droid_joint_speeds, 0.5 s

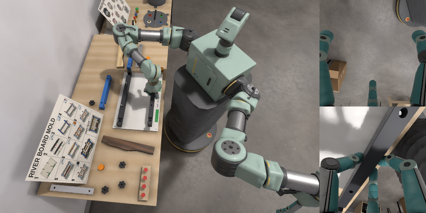R joints 99 37 -102 139 -120 98 109, 323 -145 100, -1 -2 -100, -80 61 0, 23, tips 0 -26 146, 13 9 144, -14 9 144. L joints 112 19 63 106 20 126 92, 186 580 312, 0 0 -100, 0 -100 0, 142, tips 0 82 147, 71 -41 147, -71 -41 147. Torso joints 380. Base. Camera 564 320 1002, -22 -37 -90, -84 54 -1

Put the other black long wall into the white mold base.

[-0.05, -0.01, -0.04, 0.00, -0.07, -0.02, 0.02, 0.94, 0.000, 0.000, 0.000, 0.000, 0.000, 0.000, 0.000, 0.000, 0.000, 0.00, 0.00, 0.00, 0.00, 0.00, 0.00, 0.00, 0.00, 0.000, 0.000, 0.000, 0.000, 0.000, 0.000, 0.000, 0.000, 0.000, 0.000, 0.000, 0.000, 0.000]
